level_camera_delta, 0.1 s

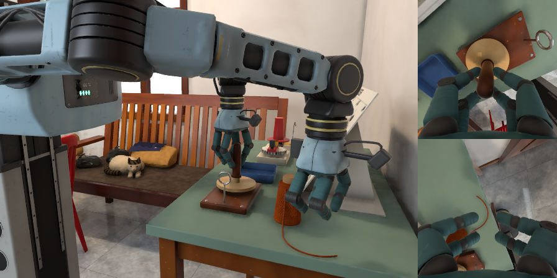R 178 229 455, 0 100 0, -66 0 -75, 23, tips 19 -20 109, 19 20 109, -19 19 109, -19 -20 109. L 57 218 745, 0 100 0, -78 0 -62, 16, tips 19 15 131, 19 -17 131, -19 -5 132, -19 7 132. Base. Camera 304, 0 21 98, 100 0 0

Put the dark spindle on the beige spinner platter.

R500500500500500500501t500500500i500500500m500500500r500500500 L500501500500500500506t500504500i500496500m500496500r500504500 B500500500
